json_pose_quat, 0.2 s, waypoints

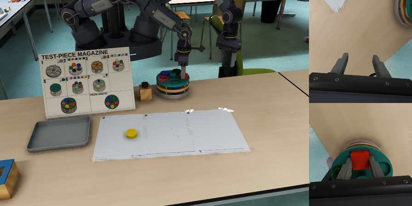R 326 295 105, 0 0 -100, 93 -36 0, 39. L 395 491 177, 0 0 -100, -86 -51 0, 58. Base. Camera 1516 -111 722, -83 17 -53, 22 97 -3
{"right": {"position": [0.326, 0.295, 0.105], "rotation": [0.000, 0.825, 0.565, 0.001], "gripper": 0.039}, "left": {"position": [0.395, 0.491, 0.177], "rotation": [0.002, 0.869, -0.495, 0.000], "gripper": 0.058}, "base": [0.000, 0.000, 0.000]}

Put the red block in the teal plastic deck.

{"right": {"position": [0.325, 0.295, 0.103], "rotation": [-0.002, 0.828, 0.561, -0.002], "gripper": 0.047}, "left": {"position": [0.396, 0.491, 0.178], "rotation": [0.001, 0.868, -0.496, 0.002]}}
